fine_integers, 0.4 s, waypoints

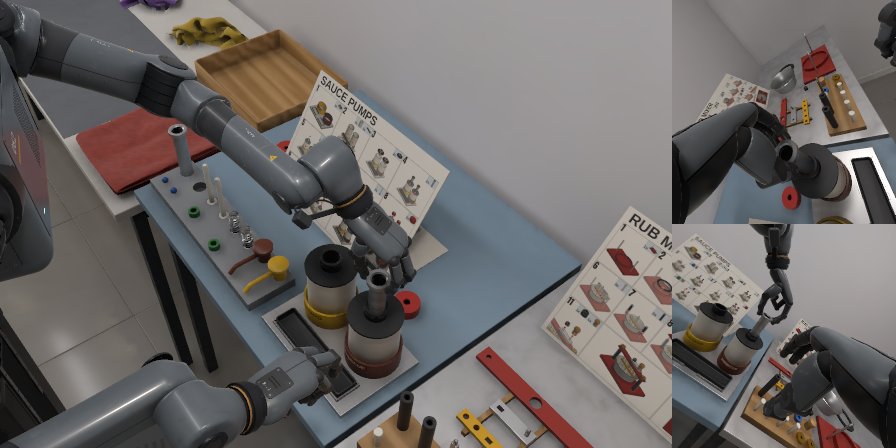R 410 -336 1113, 35 13 -93, 87 31 37, 70, tips 17 3 124, 27 90 125, 6 90 125, -13 40 67. L 588 -186 1110, -1 -1 -100, -64 77 0, 33, tips 17 -21 123, 26 -71 125, 6 -70 124, -14 -43 56. Base. Camera 295 -784 1967, 23 63 -74, 94 -35 0
41039,-33627,111276,16632,23574,4588,7049,1695,292,12376,2749,8984,12481,560,8998,12464,-1312,4039,6663,58844,-18582,110972,10566,-29469,128,3288,1719,-2138,12327,2572,-7112,12466,560,-7040,12425,-1356,-4281,5634,0,0,0

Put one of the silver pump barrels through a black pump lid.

41006,-33610,111271,16632,23573,4590,7023,1717,346,12367,2709,9005,12479,560,8992,12462,-1328,4034,6588,58735,-18518,106840,10567,-29474,155,1821,1917,-4635,11633,2476,-5743,12131,560,-5821,11996,-1347,-4289,5636,6,1,2
